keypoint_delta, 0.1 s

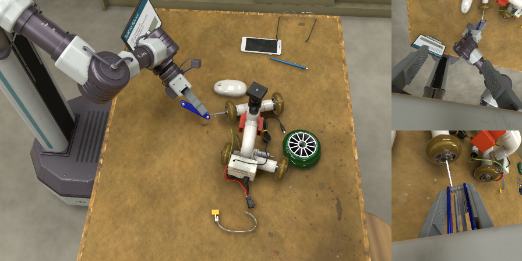R 0 1044 673, 64 58 -51, 13 -73 -67, 36. L -49 605 827, 0 100 0, -9 0 -100, 104. Camera 1896, -2 86 50, 100 2 0

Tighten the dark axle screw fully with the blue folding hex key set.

R505484477497500516489560558 L500500500501500500501500500
